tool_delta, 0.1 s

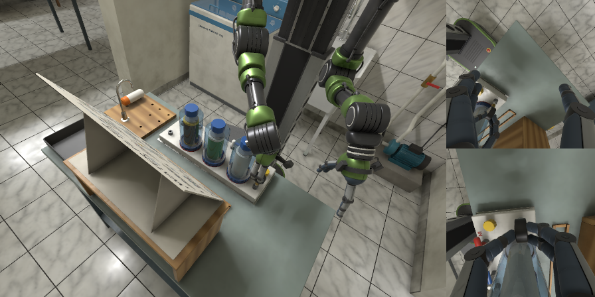R 208 621 427, 6 100 -6, -58 -2 -81, 14, tips 0 -15 144, 12 16 146, -12 16 146. L 394 542 337, 0 100 0, 4 0 -100, 126, tips 0 75 145, 12 -73 147, -12 -73 147. Base. Camera 750, 9 76 65, 99 -12 0

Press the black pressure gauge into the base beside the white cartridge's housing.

R500500504500500500486t500518492i500484494m500485494 L500500500500500500500t500500500i500500500m500500500 B500500500
